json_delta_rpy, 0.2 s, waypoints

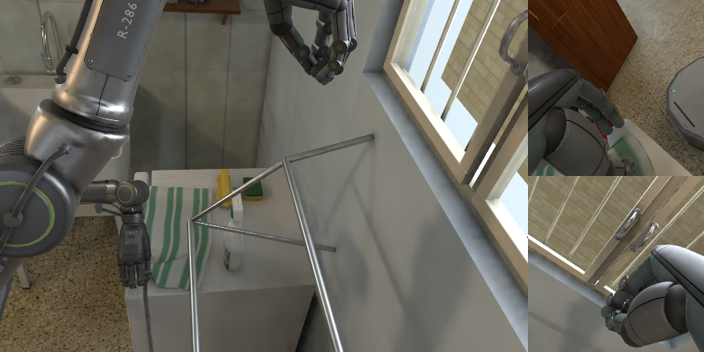R 668 3 920, 28 0 -96, 96 0 28, 0, tips 18 54 146, 27 61 150, 5 59 148, -15 61 145, -33 63 130. L 355 342 30, 0 -7 -100, 0 100 -7, 40, tips 18 -26 148, 25 -84 149, 5 -85 149, -15 -85 145, -33 -88 130. Camera 503 -491 1190, 18 72 -67, 98 -15 11

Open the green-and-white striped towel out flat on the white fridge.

{"right": {"position": {"x": -0.4, "y": 0.4, "z": -0.1}, "rotation": {"roll": 0.1, "pitch": 0.8, "yaw": -0.1}, "thumb": {"thumb_x": 3.3, "thumb_y": 23.5, "thumb_z": -11.4}, "index": {"index_x": -3.6, "index_y": -16.6, "index_z": -7.9}, "middle": {"middle_x": 0.2, "middle_y": -5.5, "middle_z": -2.9}, "ring": {"ring_x": 0.0, "ring_y": -0.1, "ring_z": 0.0}, "little": {"little_x": 0.1, "little_y": 0.0, "little_z": 0.0}}, "left": {"position": {"x": -0.7, "y": -1.8, "z": -0.1}, "rotation": {"roll": 0.0, "pitch": 0.0, "yaw": -0.1}, "thumb": {"thumb_x": 0.0, "thumb_y": -0.2, "thumb_z": 0.0}, "index": {"index_x": 0.3, "index_y": 0.3, "index_z": 0.2}, "middle": {"middle_x": 0.1, "middle_y": 0.5, "middle_z": -0.1}, "ring": {"ring_x": 0.0, "ring_y": 0.8, "ring_z": -0.3}, "little": {"little_x": 0.1, "little_y": -0.3, "little_z": 0.0}}}
